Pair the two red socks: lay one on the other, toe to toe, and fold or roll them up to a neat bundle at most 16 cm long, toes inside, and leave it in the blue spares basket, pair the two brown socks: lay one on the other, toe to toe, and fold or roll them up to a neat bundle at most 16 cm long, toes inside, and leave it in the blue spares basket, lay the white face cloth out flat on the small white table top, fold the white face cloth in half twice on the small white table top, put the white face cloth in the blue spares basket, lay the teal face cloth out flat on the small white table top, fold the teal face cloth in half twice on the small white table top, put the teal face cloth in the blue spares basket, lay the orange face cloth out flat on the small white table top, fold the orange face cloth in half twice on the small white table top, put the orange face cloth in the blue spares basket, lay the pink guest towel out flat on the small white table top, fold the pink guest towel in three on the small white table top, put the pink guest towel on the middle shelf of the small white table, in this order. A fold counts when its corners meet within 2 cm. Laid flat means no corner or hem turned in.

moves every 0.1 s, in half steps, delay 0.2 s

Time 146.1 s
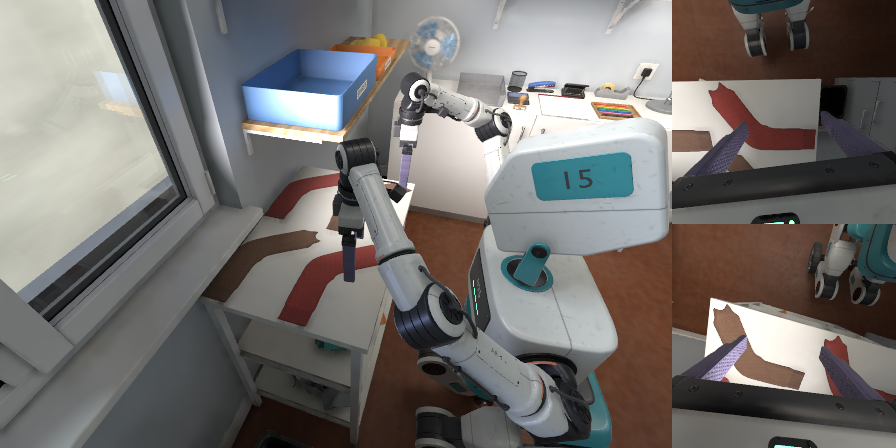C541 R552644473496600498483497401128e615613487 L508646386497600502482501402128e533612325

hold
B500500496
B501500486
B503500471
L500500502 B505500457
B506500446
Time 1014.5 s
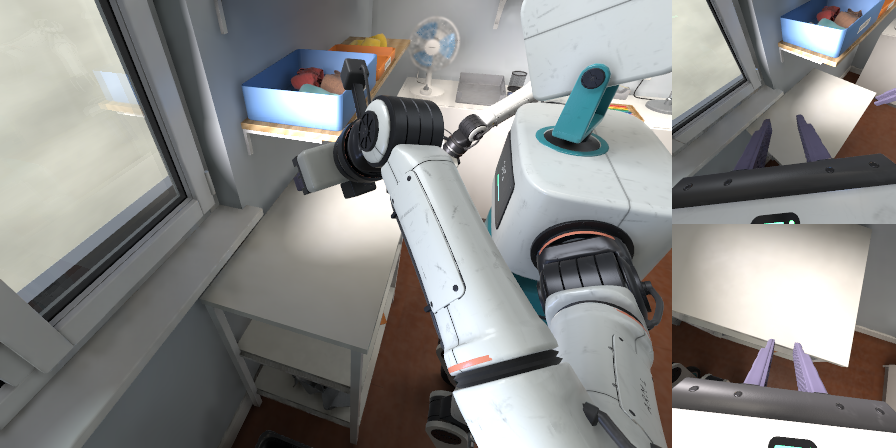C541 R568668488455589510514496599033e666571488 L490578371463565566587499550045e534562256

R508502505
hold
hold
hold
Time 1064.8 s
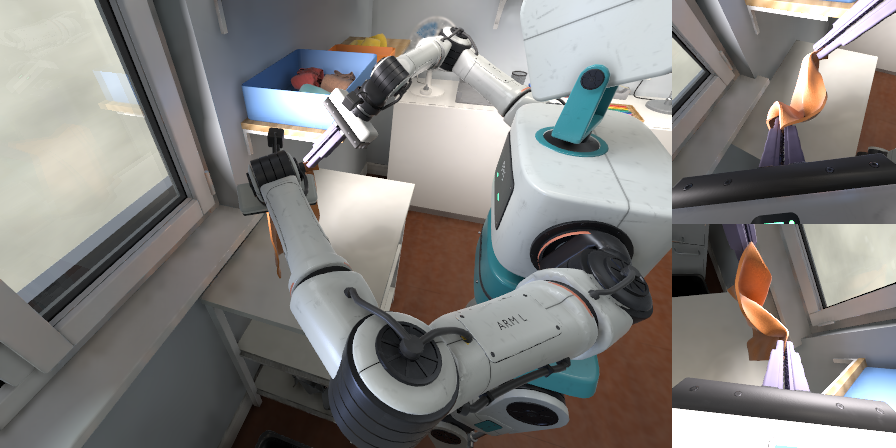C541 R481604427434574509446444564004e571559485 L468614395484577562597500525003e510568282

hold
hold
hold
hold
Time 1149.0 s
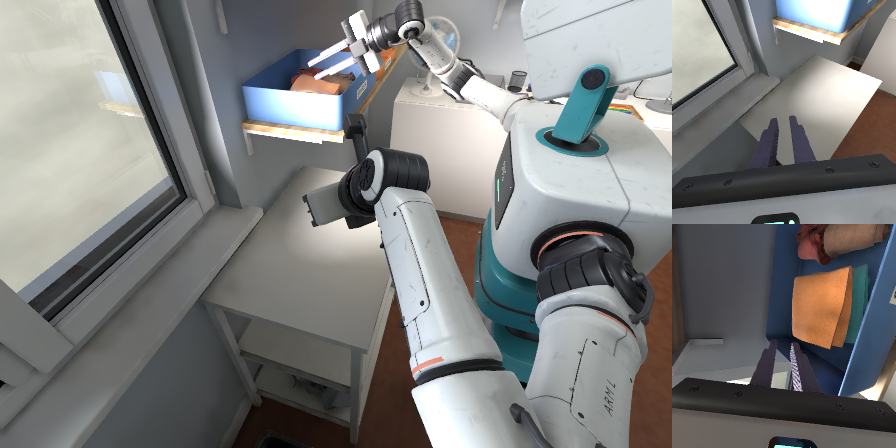C541 R485568486415546526545589487024e588584501 L492597374464570562586499550020e529568258

hold
hold
hold
R518490486503498506500
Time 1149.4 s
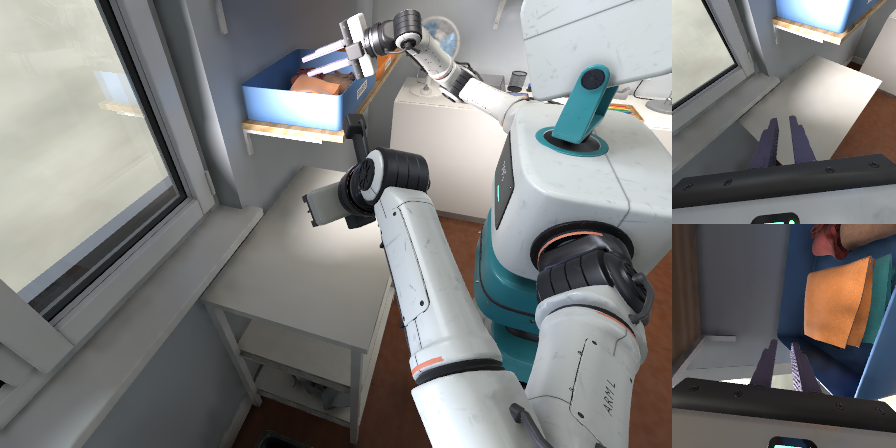C541 R482566485412538527537592490024e587586501 L492597374464570562586499550020e529568258

R537482470507494513505 L500498498
R548480451511490513500 L502496498
R547484435513486509503 L502494500500500500505
R531494435518480500500e512492505 L500494500
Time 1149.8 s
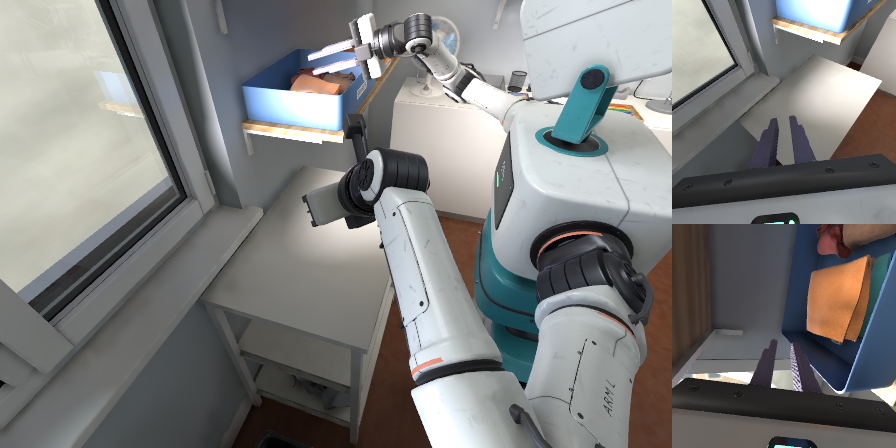C541 R487563481409531526531595494024e590587502 L492597374464570562586499550020e529569257

R512504445521478490500e502486500 L496494502502502500504e502494500
R497512449522478486500e490484497 L494496503e500502500
R491516451524480484500 L494496501502502500500
R491516455524480484500 L496496502502502502500
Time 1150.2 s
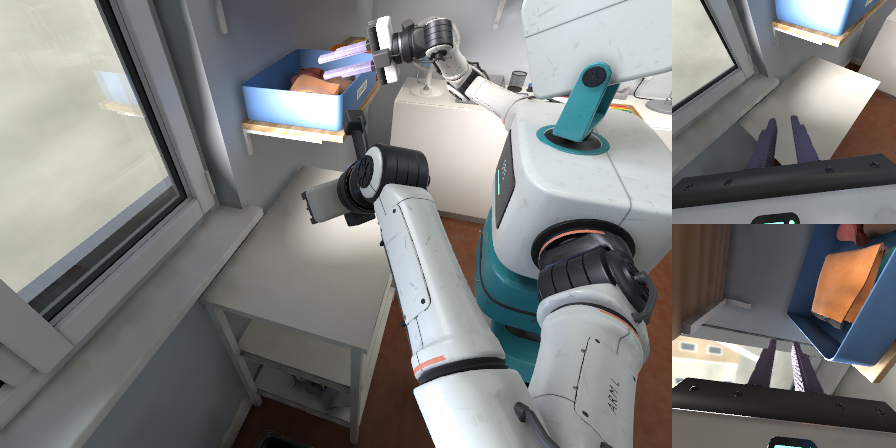C541 R492563466406531515533593515027e592585503 L491595375465569563587499550025e529568257

R495516457524480484500 L496494502502504502504
R496516461524482484505 L496494502502504500500
R496514465526482485503 L492492501502504500507
R497520468528484485500 L492492501502504502500
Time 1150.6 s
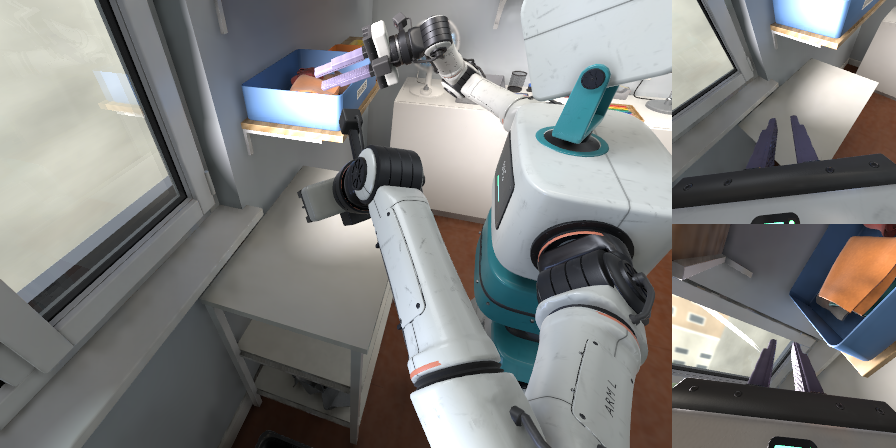C541 R490566458408539509540585534027e588583501 L490594375466568565588499547024e529569257

R501526470528486485504 L492490503504504502509
R503532470526486485500 L491486505504506502500
R503540472526486485500 L491484507504508502503
R503548476526486485500 L489484511506508503500
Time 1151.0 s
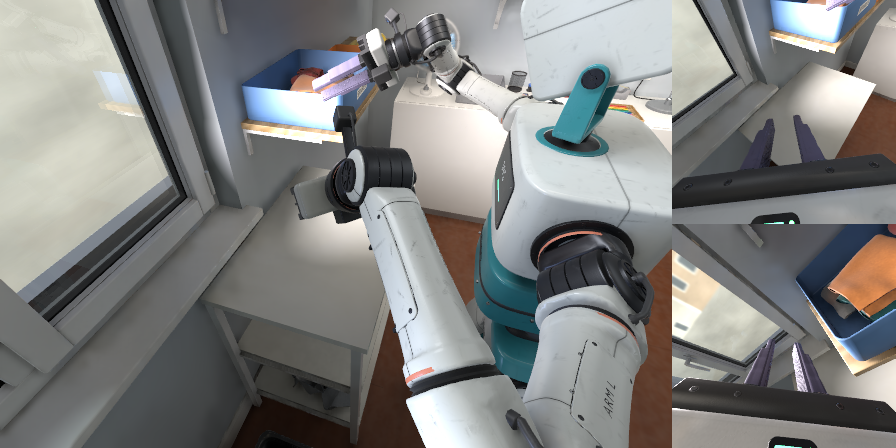C541 R490570450413548508544571556030e583580499 L488592375467566567589499545034e529569257

R502556478526486485500 L489484511506508501504
R501560476526484485505 L489480513506510503500
R502560478526484483500e487500493 L488476515506512503503
R504566480526484483500e489498493 L488476515506512503500
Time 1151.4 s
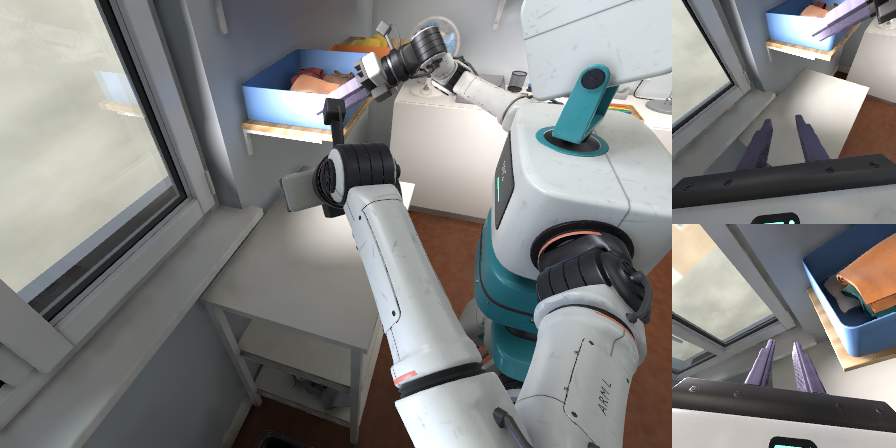C541 R489582444419558509544550575036e578580496 L486588378471563572593499538041e527569258

R506572481524482482500 L490476517508512503505
R510580483522482482500 L488474521510512503500
R511576487520484482500 L488474523508512503500
R509548493513490489503 L492486515504508500500
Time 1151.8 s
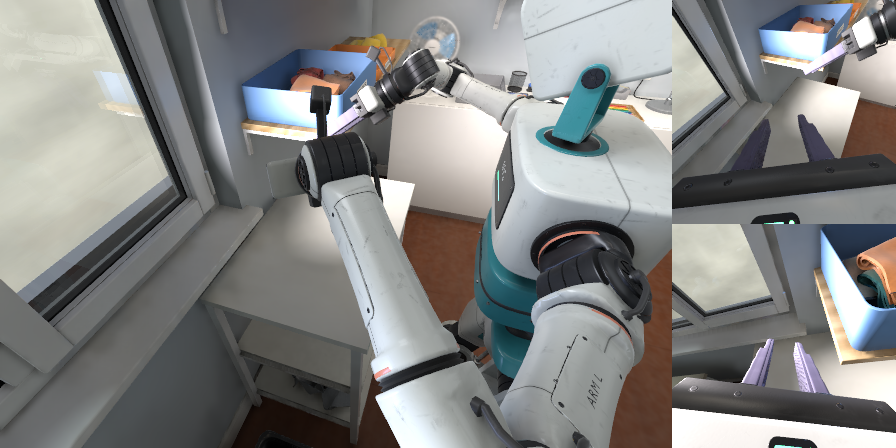C541 R490596440425565510539531586036e576580495 L484583381477559577595499530049e526569260

R504516498504496496500
hold
R500498500500500500496
L500500500
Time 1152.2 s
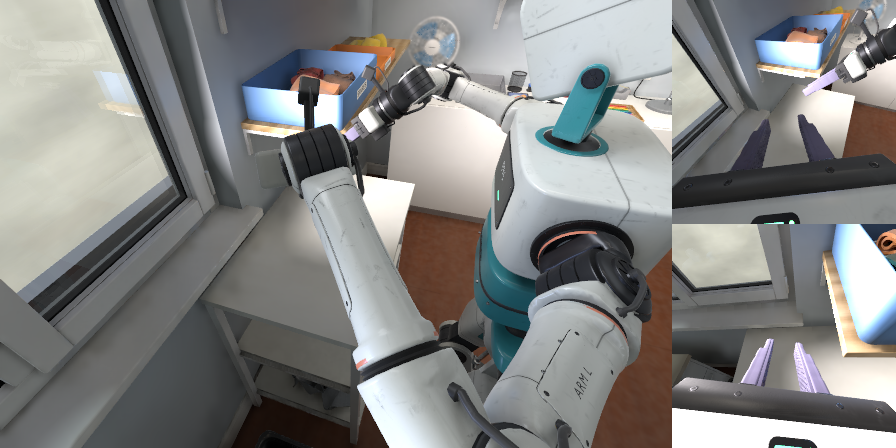C541 R491604438429569511535522591039e575583495 L483580384480557580597499525049e523569262

hold
hold
R513538505507494493504 L495488512504506500506
R529576513514488485500 L487478525508512503511
R537586526514486483500 L484478535508514503500
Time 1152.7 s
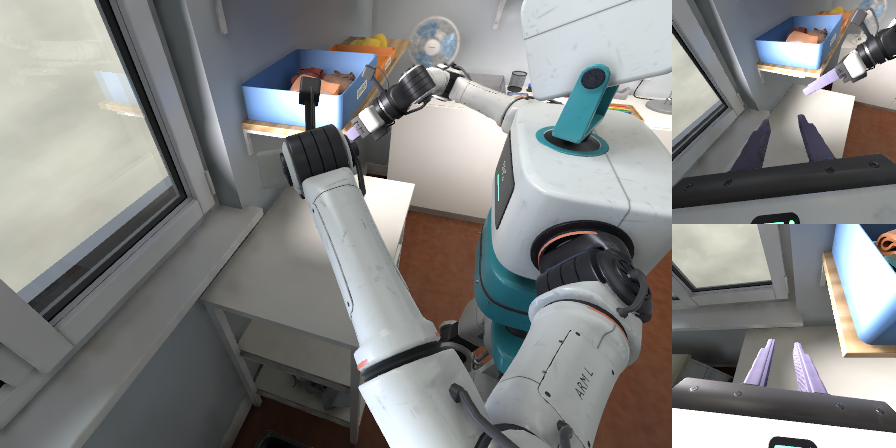C541 R492605438429570511535521591033e575583495 L483580384480556580597499525049e523569262

R540578537514486485500 L488478535508514501515
R544572543512488485500 L492478533508512501500
R545570545509488487500e563514527 L494480534508510501505
R545568549507490489500 L496482536508510501500e481494528
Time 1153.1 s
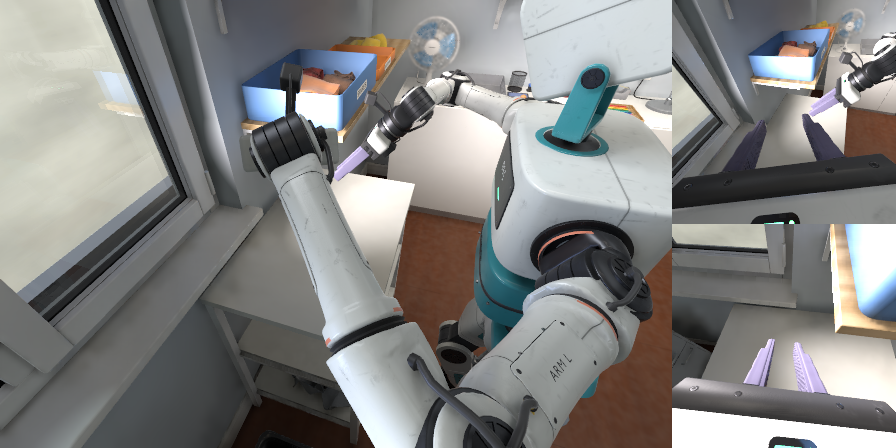C541 R500623444437576512527507596033e583589499 L480575391489551585599499514064e519568268

R547564553507492489500 L496482538508510501504e481494530
R549560553507492489500 L496484540508510501500
R553558552505492490500 L497488544508510501506
R557556552503494490500 L501488550508512501500
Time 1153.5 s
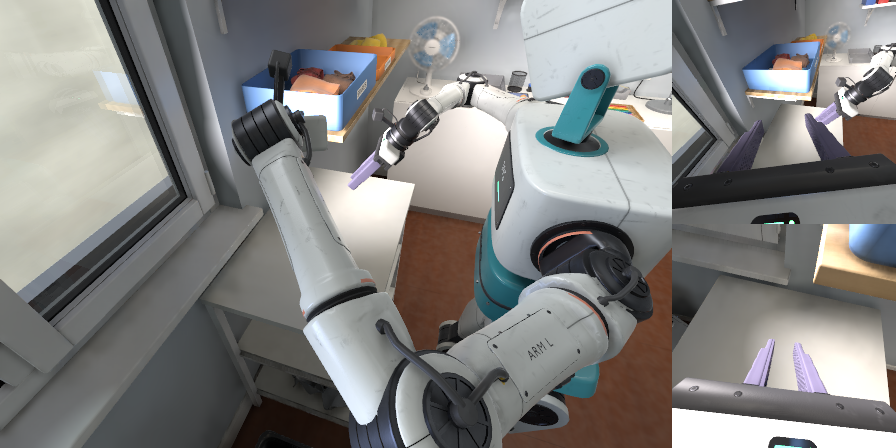C541 R510637455443581512520499598033e598592504 L479571399495546589600498506073e514568274

R559556551503496492500 L502488559508512501507
R561550549501498492500 L506490571508512499500
R564542545499500494500 L509490581510512499507
R560532537498500496500 L513494588510512499500
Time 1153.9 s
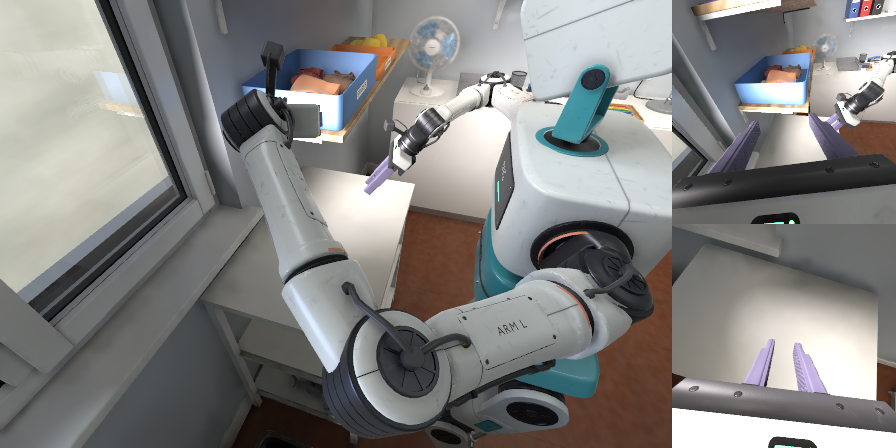C541 R524651468448585512515495599033e621593507 L480568413505540591600498495086e507569287

R557524530500500496500 L514498590508510501505
R556520526500500496500 L516496592508508501500e484500575
R558520526498500496500 L516496592508508499500e488500579
R565522529498500496500 L516498592506506499500
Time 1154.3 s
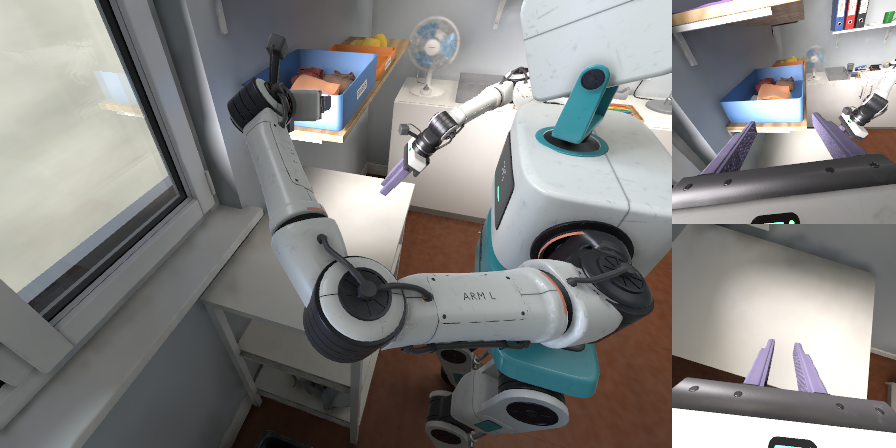C541 R535656474450586512515495599033e634590505 L483567430512535593599498487098e503570300

R571524534500500496500 L514500592506504499500
R577524534500500496500 L513502586504504500500
R581522533498500496500e577462454 L512502580504504500505
R583522535498500496500e578464448 L514502574
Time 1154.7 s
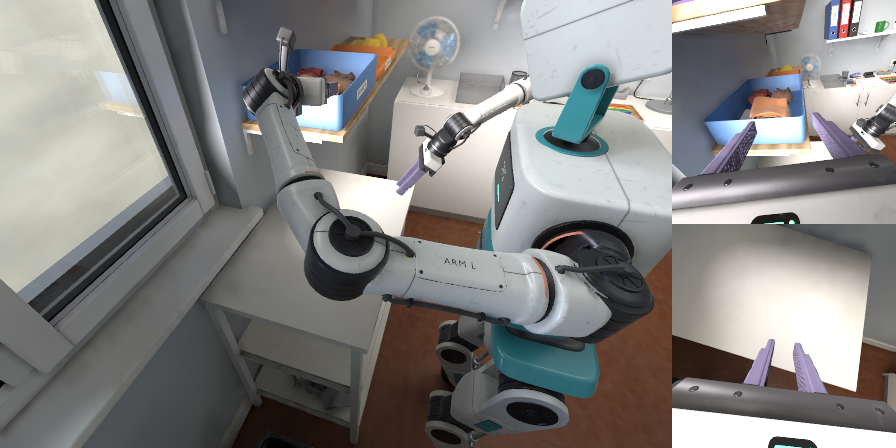C541 R550661480453587512515495599033e650584499 L487567451518531593598498482098e501571319

R581522537e560458448 L515504566502502500500
R565522531500500496500e542464462 L509502551
R544516523e518476478 L502502534500500500497
R523510512e509488489 L500502516
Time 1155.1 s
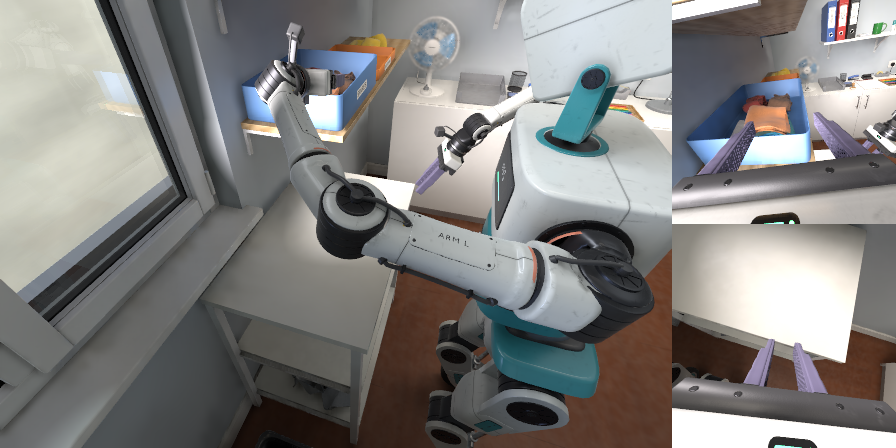C541 R569667488455588511515495599033e668573486 L490567467521530593598498479103e504571338

L502500504
R500500500
hold
hold
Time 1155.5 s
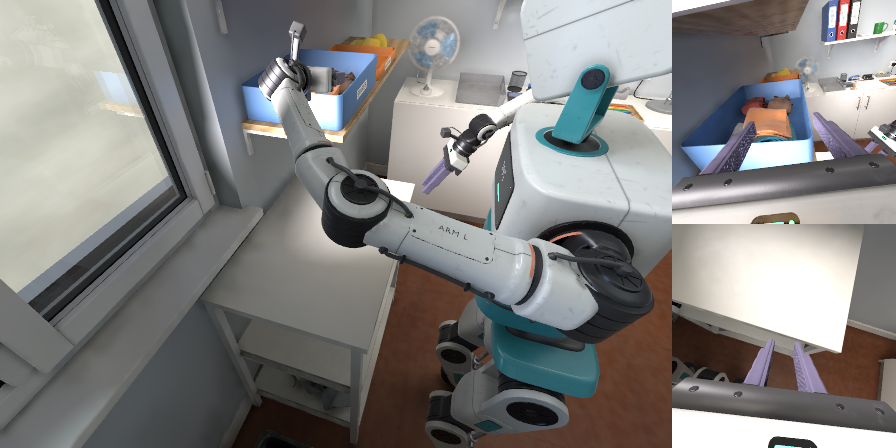C541 R572668490455589511515495599033e669572485 L490567469521530593598499479100e505571341

hold
L494498477500498500493
L489494455500496500483
L485492432500494500500
L484496422496494500474
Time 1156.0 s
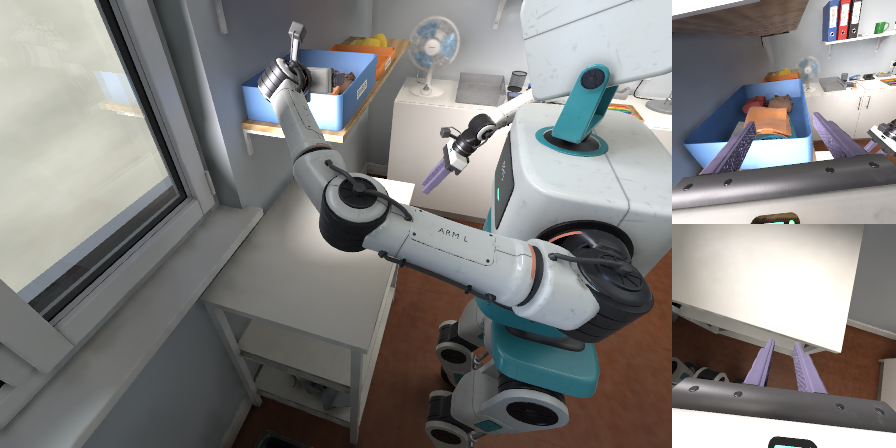C541 R572668490455589511515495599033e669572485 L490567466519530593598499480100e504571338

L485498416494492499500
L489498414494492501489
L491500413494490501500e508478410
L493502413492488501491
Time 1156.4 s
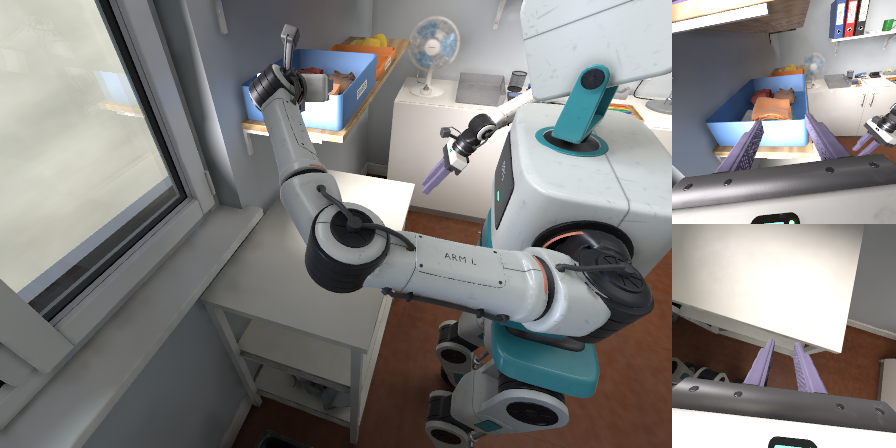C541 R572668490455589511515495599033e669572485 L486566449513532594599498486067e501569321

L495504411490486501500
L496504409486486500493
L495506411484484500500
L497506413482480498495
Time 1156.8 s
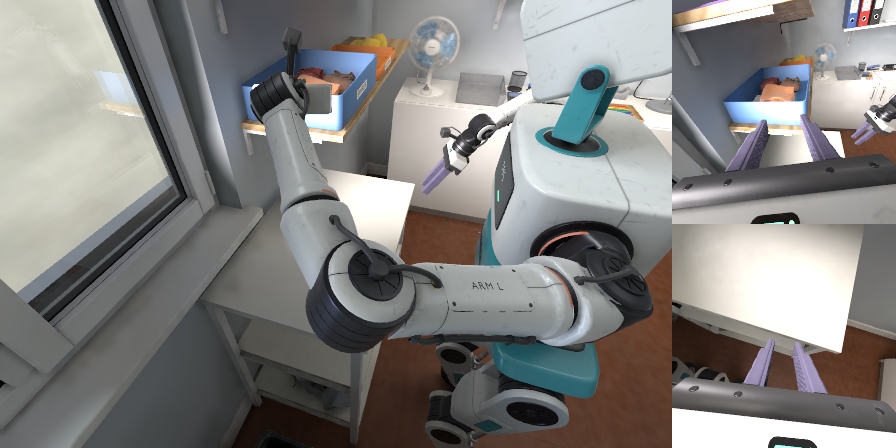C541 R572668490455589511515495599033e669572485 L484567427502539592600499498050e506563296

L499508413482478498500
L503512414482478498500
L509516414482478496500
L513518413482476496496e550478443
